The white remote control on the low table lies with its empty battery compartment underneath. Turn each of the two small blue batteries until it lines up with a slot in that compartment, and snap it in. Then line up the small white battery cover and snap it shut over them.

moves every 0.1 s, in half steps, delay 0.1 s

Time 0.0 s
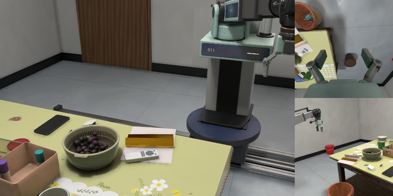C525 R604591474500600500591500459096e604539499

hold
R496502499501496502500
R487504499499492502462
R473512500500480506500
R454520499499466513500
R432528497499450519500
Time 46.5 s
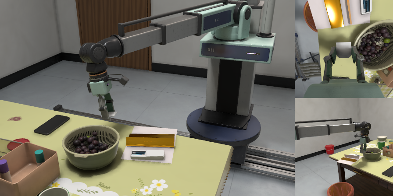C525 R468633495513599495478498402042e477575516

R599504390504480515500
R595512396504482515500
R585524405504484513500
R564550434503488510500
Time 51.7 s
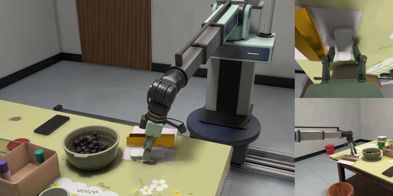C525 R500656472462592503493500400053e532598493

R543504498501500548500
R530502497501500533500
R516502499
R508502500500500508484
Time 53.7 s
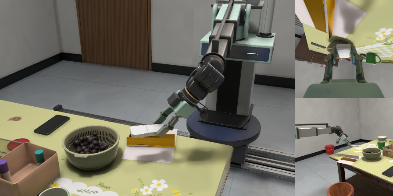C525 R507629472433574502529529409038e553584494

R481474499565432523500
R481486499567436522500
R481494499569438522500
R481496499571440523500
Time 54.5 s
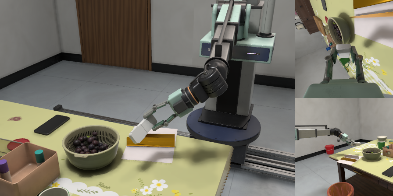C525 R500625472415552499552585501038e556591496

R481500499580452525500
R481498499580456525500
R481498499583458526500
R480498502584462526500
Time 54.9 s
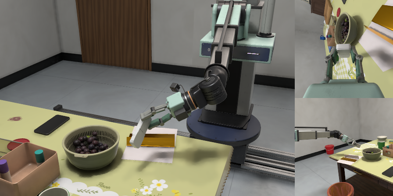C525 R496625472409540498534579552038e556597496

R480498502586464525500
R481500499586466525500
R483508499586470525500
R485522498586472525500
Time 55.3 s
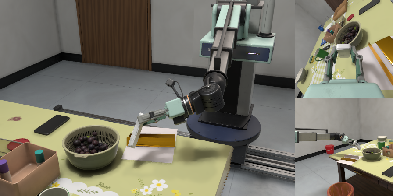C525 R493625473404528497511546588038e556603497

R487542498582478524500
R491558498573482523500
R496560499555488517500
R500550500537492512500
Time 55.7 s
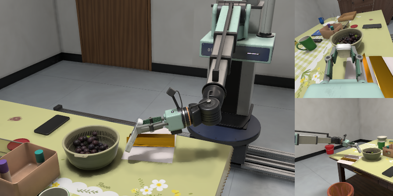C525 R491633472402518497499510599038e555616497

R500530500521496507500
R500516500
hold
hold
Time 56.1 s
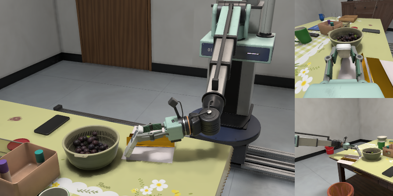C525 R491636472401516497497501600038e555620496

hold
R500510500499500498500
R504522501500500494500
R513530502501500481500
R524530503502500464500
R533528505501500448500
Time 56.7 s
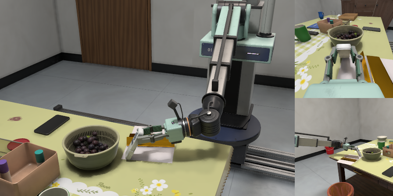C525 R492639472402521497497501600038e556619497

R537532504502500435500
R536530502503500430500
R534528501504500426500
R529528500504500426500
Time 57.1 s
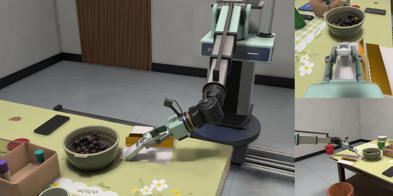C525 R499645473418558498498501600038e554607497

R525528499504500426500
R520530498502500427500
R516530499502500427500
R514530498502500427500
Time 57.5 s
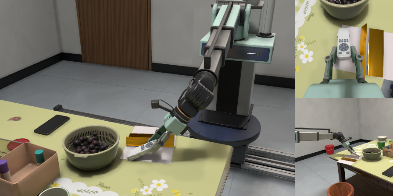C525 R502650473444583499498500600039e542597496

R512530499504498428500
R508528498503498430500
R506524498503500437508
R502516499503500451507
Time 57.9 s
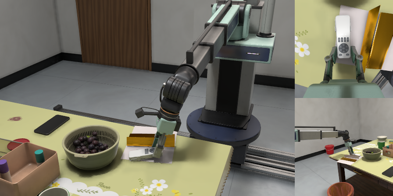C525 R504655473485599500497500600039e525595495

R502510499501500466500
R500504500501500481500
hold
hold
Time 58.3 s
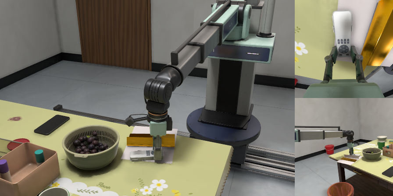C525 R504656473500600500497500600038e517595494

hold
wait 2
R500502500500500500518
hold
hold
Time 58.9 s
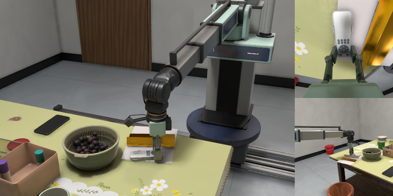C525 R504656473500600500497500600046e517595494

hold
hold
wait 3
R500496500
R500486500
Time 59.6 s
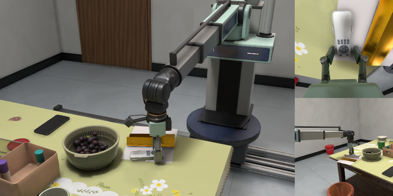C525 R504656473500600500497500600056e517595494

R500468500
R500444500
R500418500
R500398500
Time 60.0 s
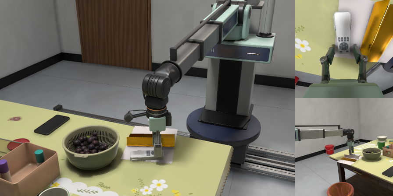C525 R504646473500600500497500600056e517588494

R500392500
R502398499
R500416500
R500440500
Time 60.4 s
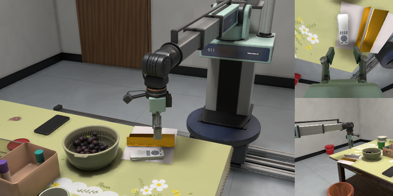C525 R505631473500600500497500600056e517573494

R498464501
hold
hold
hold
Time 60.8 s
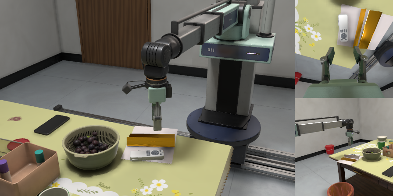C525 R504626473500600500497500600056e517569494

hold
hold
hold
hold
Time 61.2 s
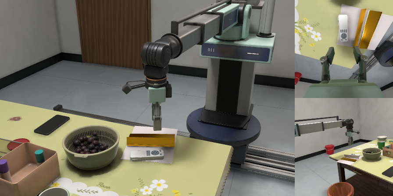C525 R504627473500600500497500600056e517569494

hold
hold
hold
hold
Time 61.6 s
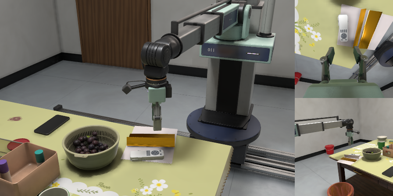C525 R504627473500600500497500600056e517569494

done
